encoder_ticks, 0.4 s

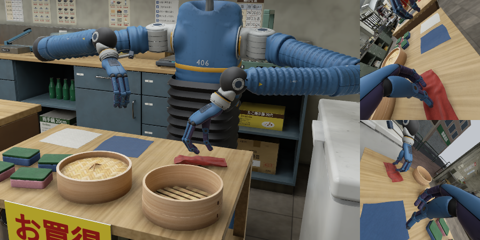R joints 86 57 -73 125 72 -61 25, 639 -151 912, 6 6 -100, 71 70 9, 39, tips 15 14 144, 23 69 142, 6 68 142, -10 69 138. L joints 86 52 -84 114 85 -59 0, 664 155 805, -7 6 -100, -48 87 9, 33, tips 15 -18 144, 23 -65 142, 6 -65 142, -11 -66 138. Torso joints 256. Camera 1719 410 1229, -91 -29 -30, -31 95 3
3022,2699,1220,3472,2871,1357,2333,39,15,14,144,23,69,142,6,68,142,-10,69,138,3029,2645,1097,3344,3010,1380,2052,33,15,-18,144,23,-65,142,6,-65,142,-11,-66,138,256

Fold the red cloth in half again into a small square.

3023,2699,1221,3473,2871,1356,2334,39,15,14,144,23,68,142,6,69,142,-10,70,138,3031,2634,1094,3342,3045,1382,1944,33,15,-17,144,23,-65,142,6,-65,142,-11,-66,138,256
